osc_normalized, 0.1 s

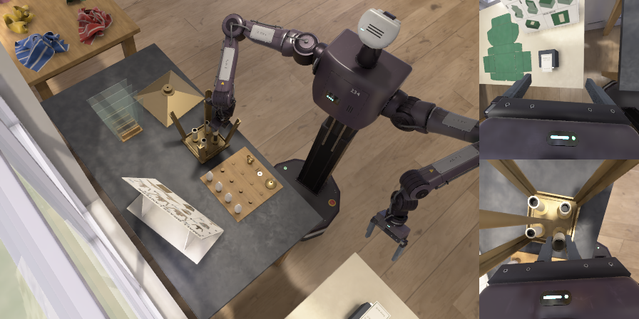R 346 -441 149, 2 -26 -97, -100 -8 0, 24. L 450 424 398, 41 22 -88, -27 -90 -35, 110. Base. Camera 1126 221 1725, -40 -26 -88, -64 77 7

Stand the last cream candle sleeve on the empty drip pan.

[-0.003, -0.001, -0.060, 0.000, 0.000, 0.000, 1.00, 0.000, 0.000, 0.000, 0.000, 0.000, 0.000, -1.00, 0.000, 0.000, 0.000]
